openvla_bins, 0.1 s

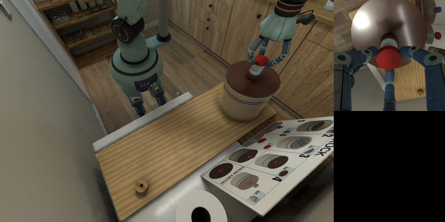R 324 -178 534, 8 55 83, -29 81 -51, 42, tips 0 -30 146, 25 14 147, -25 15 146. Base. Camera 647, -8 -56 -83

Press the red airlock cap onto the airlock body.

128 128 128 128 128 128 97 128 124 128 132 131 128 125 130 128 128 128 128
